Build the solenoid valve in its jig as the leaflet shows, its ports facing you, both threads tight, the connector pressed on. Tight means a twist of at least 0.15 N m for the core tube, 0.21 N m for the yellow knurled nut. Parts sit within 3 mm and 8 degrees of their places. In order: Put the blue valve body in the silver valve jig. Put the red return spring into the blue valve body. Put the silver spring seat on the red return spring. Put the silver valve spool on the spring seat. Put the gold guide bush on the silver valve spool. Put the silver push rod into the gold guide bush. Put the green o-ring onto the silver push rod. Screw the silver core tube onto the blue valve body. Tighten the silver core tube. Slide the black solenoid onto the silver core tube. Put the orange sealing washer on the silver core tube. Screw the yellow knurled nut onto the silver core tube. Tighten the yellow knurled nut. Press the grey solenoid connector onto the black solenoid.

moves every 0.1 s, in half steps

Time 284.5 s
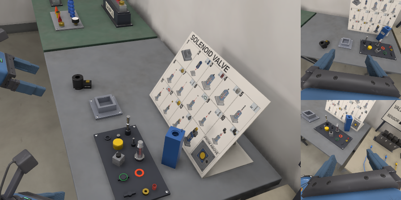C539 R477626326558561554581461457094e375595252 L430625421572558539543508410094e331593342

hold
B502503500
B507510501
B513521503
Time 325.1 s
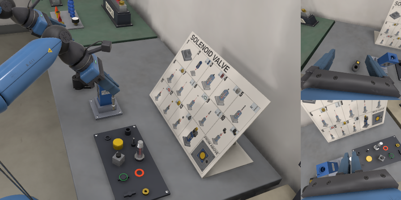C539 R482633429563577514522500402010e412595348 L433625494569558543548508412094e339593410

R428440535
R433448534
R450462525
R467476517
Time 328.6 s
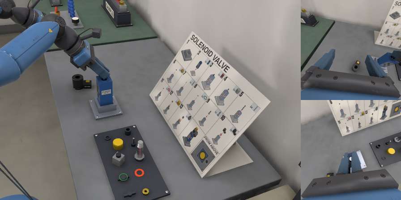C539 R473640455563577513521500402010e415588371 L433625494569558543548508412094e339593410

R500508500
hold
hold
R500500498500500500510
R500500498500500500504
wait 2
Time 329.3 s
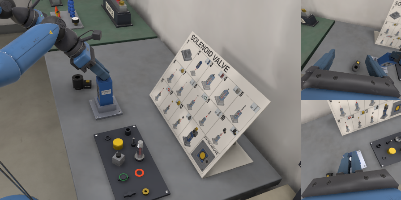C539 R473642455563577513521500402010e415588371 L433625494569558543548508412094e339593410

hold
hold
hold
R500482500
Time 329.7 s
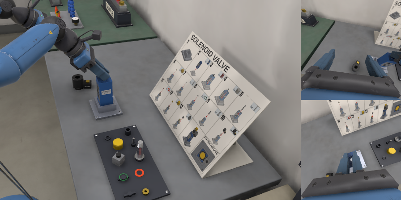C539 R473642455563577513521500402014e415588371 L433625494569558543548508412094e339593410

R502466498500500500520
R511468475500502500500
R524478446500506500500
R535492419500508498500
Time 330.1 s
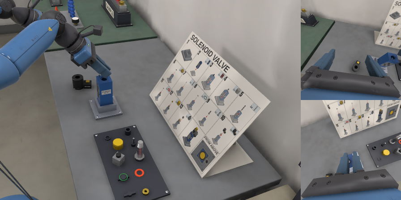C539 R476635450563577512519500402021e415590366 L433625495569558543547508412094e339593410

R542504406500510498500
R545514401500510500500
R546518403500510500500
R544522403500510498500
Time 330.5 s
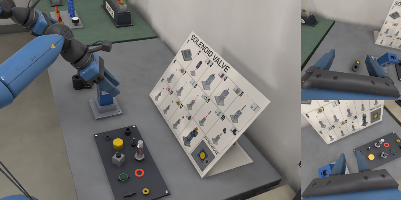C539 R485638428564577508512500401034e413595352 L434625494569558543547508412094e339593410

R542524404500510498500
R542524404500510498500
R542526404500510498500
R542530404500510498500
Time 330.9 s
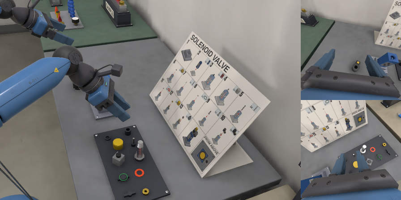C539 R495643407565576503505500400034e410596340 L433625494569558543547508412094e339593410

R542532406500510498500
R542534406500510498500
R540536408500510498500
R538540408500512500500
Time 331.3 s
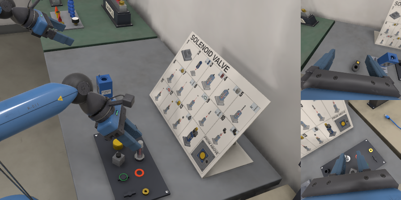C539 R504651386565576498497500400034e406597335 L433625494569558543547508412094e339593410

R539544410500512500500
R535550419498510498500
R529552433498508498500
R519544455500506498500
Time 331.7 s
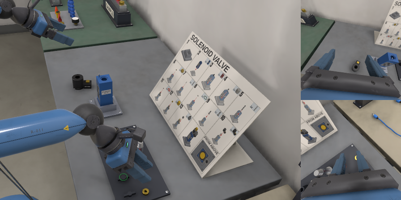C539 R511662368565576493490500401034e406597334 L433625494569558543547508412094e339593410

R510532478
R503516493500502500500
R500504500
hold
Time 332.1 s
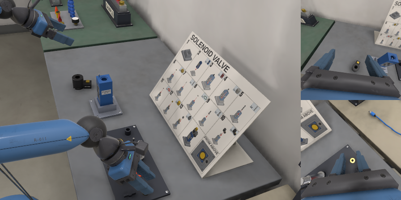C539 R513666365565576492488500401034e407597335 L433625494569558543548508412094e339593410

hold
hold
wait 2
R498508500
R498518498
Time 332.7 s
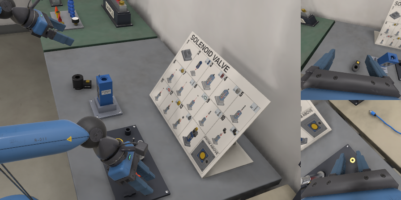C539 R512668365565576492488500401034e407597335 L433625494569558543548508412094e339593410

R498522498
R498520498
R498516500
R500514500
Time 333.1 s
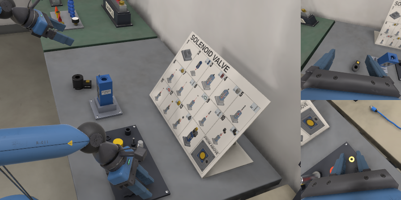C539 R512672365565576492488500401034e408597336 L433625494569558543548508412094e339593410

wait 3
R500500500500500500465
hold
R500500500
hold
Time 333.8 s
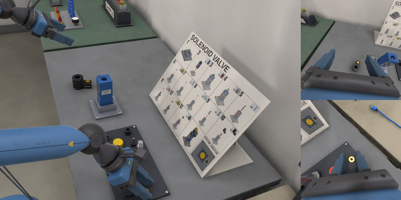C539 R512672365565575492488500401033e409597336 L433625494569558543548508412094e339593410

hold
hold
hold
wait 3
R496482503
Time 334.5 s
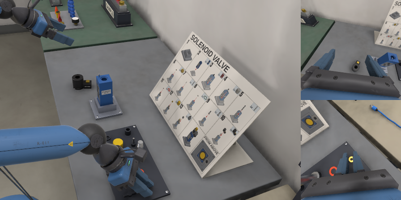C539 R512672365565575492488500401017e409597336 L433625494569558543548508412094e339593410

R492464510500498500500
R480454531500494500500
R466452554500492500500
R457454570500490500500
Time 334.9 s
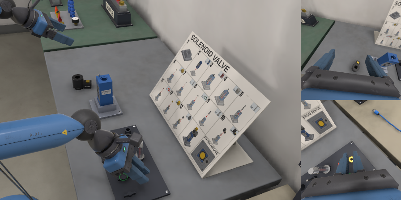C539 R508663372565575494491500400017e405597334 L434625494569558543548508412094e339593410

R450458575500490500500
R449460580500488500500
R449462580500488500500
R449466580500490500500
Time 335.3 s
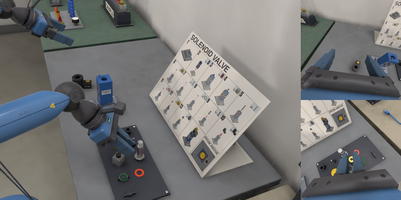C539 R497654389566575500500500400017e403597332 L433625494569558543548508412094e339593410

R449466582500490502500
R447468582500488502500
R448468584502488500500
R445468583500490500500
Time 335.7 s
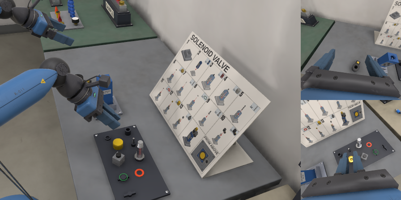C539 R485647407566575505508500400017e406597335 L433625494569558543548508412094e339593410

R447468582500490502500
R448470584500490502500
R447472582500490500500
R450474577500490500500
